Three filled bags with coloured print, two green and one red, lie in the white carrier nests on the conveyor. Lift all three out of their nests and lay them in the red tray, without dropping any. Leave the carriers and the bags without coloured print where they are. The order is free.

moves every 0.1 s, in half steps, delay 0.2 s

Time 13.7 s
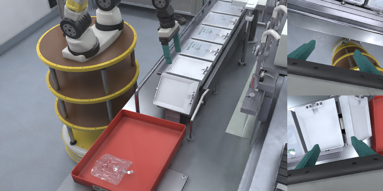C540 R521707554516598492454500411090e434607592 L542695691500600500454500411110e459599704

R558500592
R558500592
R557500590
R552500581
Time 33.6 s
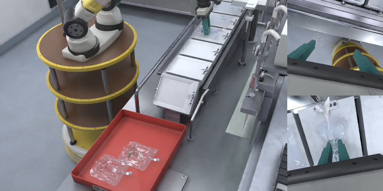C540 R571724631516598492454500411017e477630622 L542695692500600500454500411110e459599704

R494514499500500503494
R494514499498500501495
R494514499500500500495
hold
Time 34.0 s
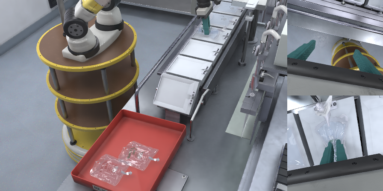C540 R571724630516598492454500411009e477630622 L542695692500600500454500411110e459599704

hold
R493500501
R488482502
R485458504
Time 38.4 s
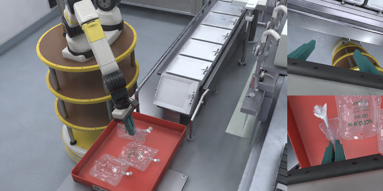C540 R473760490518598490454500411005e428632552 L542695691500600500454500411110e459599704

hold
hold
hold
R498498501500500500540
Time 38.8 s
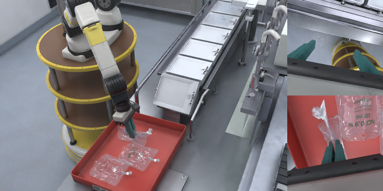C540 R473762490518598490454500411005e428634551 L541695691500600500454500411110e459599704

R497494503500500500540
R497494503500500500540
R498496501500500500540
R498498501500502500539
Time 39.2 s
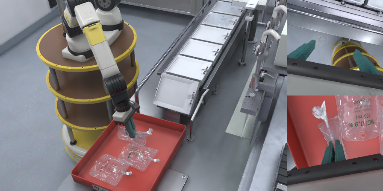C540 R473761490518598490454500411016e428633551 L542695691500600500454500411110e459599704

hold
hold
hold
hold
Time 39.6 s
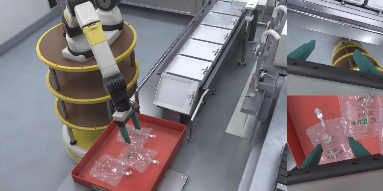C540 R473761490518598490453500411076e428633551 L542695691500600500454500411110e459599704

hold
R500496503
hold
hold
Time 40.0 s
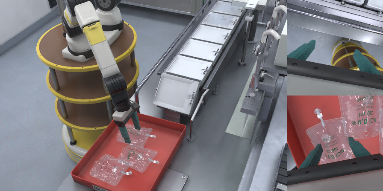C540 R473761490518598490453500411076e428633551 L542695691500600500454500411110e459599704

hold
R498498501500500500513
hold
hold
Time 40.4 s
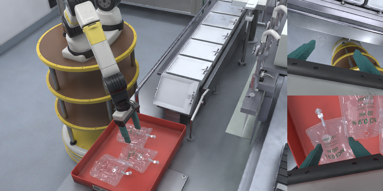C540 R473761490518598490453500411076e428633551 L542695691500600500454500411110e459599704

hold
hold
hold
hold
hold
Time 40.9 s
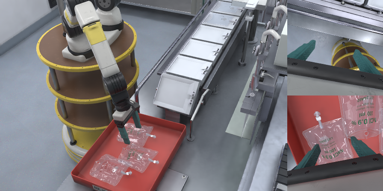C540 R473761490518598490453500411089e428633551 L542695691500600500454500411110e459599704

R495482504
R492462506
R488438507
R485420510500500500504
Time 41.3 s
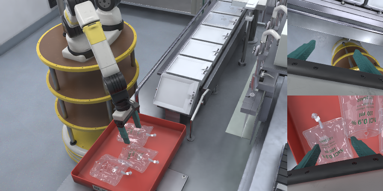C540 R473761490518598490453500411089e428632552 L542695691500600500454500411110e459599704

R481406511
R481404511
R483414511
R486428509
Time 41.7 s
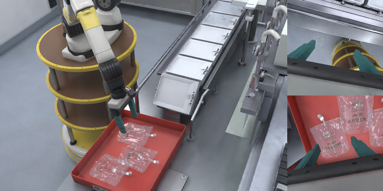C540 R470743492518598490453500412089e423623560 L541695691500600500454500411110e459599704

R490446506500500500497
R491464505
R495482504
hold
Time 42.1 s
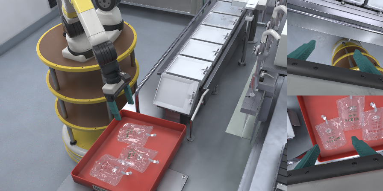C540 R467729493518598490453500412093e419616567 L542695691500600500454500411110e459599704

hold
hold
R498498501
hold
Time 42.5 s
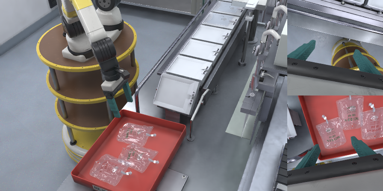C540 R466726494518598490453500412090e418615568 L542695691500600500454500411110e459599704

hold
hold
hold
hold
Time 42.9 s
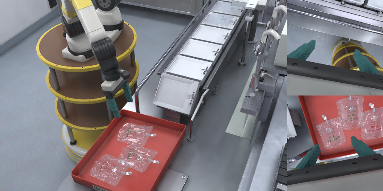C540 R466726494518598490453500412090e418615568 L542695691500600500454500411110e459599704

hold
hold
hold
hold
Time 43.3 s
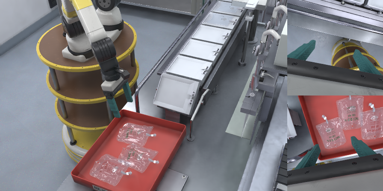C540 R466726494518598490453500412090e418615568 L542695691500600500454500411110e459599704

done
